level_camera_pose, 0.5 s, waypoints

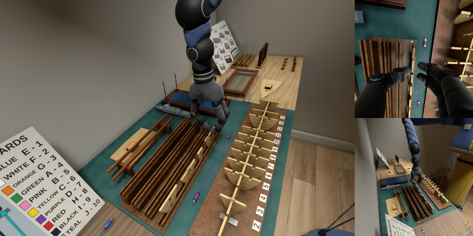R 69 407 484, 9 99 -6, 85 -11 -52, 16, tips 0 -20 177, 15 18 178, -15 18 178. Base. Camera 509, -7 59 80, 99 12 0
R517602371509599494585489448016t500500500i500500500m500500500 B500500500

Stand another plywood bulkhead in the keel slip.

R517610371509599494585490448016i500499500m500499500
